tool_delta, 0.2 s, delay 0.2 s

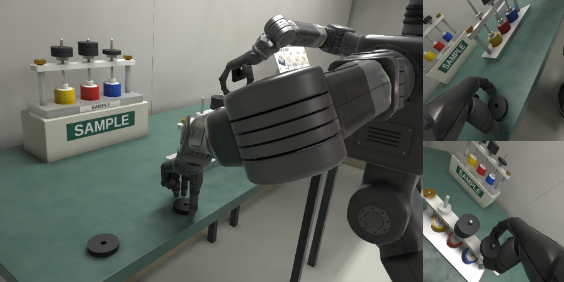R 96 229 1077, -1 100 1, -91 -2 41, 48, tips 15 13 124, 23 76 125, 7 77 125, -11 43 56, -22 42 51. L -23 403 689, -1 100 1, 36 1 -93, 75, tips 15 -2 124, 24 -92 125, 6 -92 125, -10 -40 66, -21 -39 60. Base. Camera 1272, 3 35 94, 100 -9 0

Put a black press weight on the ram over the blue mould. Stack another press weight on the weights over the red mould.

R500499510500500500485t501522496i500489499m500490497r500500500l500500500 L500500500500500500501t500500500i500500500m500500500r500500500l500500500 B500500500
